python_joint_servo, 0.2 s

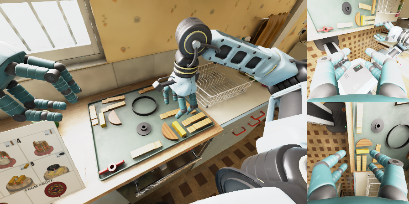R joints 99 69 -73 129 -71 107 -117, 348 -238 1178, 1 1 -100, 100 0 1, 53, tips 19 -35 131, 19 35 131, -19 35 131, -19 -35 131. L joints 134 46 -103 105 -26 76 -37, 358 45 1317, -20 -60 -78, -1 -79 61, 34, tips 19 25 131, 19 -25 131, -19 -25 131, -19 25 131. Torso joints 785. Base. Head -26 45. Camera 126 -37 1487, 63 -31 -71, -44 -90 0
right.servo_j([1.724, 1.212, -1.272, 2.254, -1.245, 1.863, -2.042])
right.gripper.move(0.053)
right.move_thumb(0.019, -0.035, 0.131)
right.move_index(0.019, 0.035, 0.131)
right.move_middle(-0.019, 0.035, 0.131)
right.move_ring(-0.019, -0.035, 0.131)
left.servo_j([2.340, 0.811, -1.795, 1.831, -0.458, 1.327, -0.642])
left.gripper.move(0.034)
left.move_thumb(0.019, 0.025, 0.131)
left.move_index(0.019, -0.025, 0.131)
left.move_middle(-0.019, -0.025, 0.131)
left.move_ring(-0.019, 0.025, 0.131)
torso.move(0.785)
base.move(0.000, 0.000, 0.000)
head.move(-0.461, 0.785)

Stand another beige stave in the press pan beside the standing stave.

right.servo_j([1.649, 1.254, -1.319, 2.206, -1.357, 1.806, -2.142])
right.gripper.move(0.054)
right.move_thumb(0.019, -0.036, 0.131)
left.servo_j([2.284, 0.774, -1.816, 1.805, -0.492, 1.285, -0.680])
left.gripper.move(0.033)
left.move_thumb(0.019, 0.024, 0.131)
head.move(-0.459, 0.785)
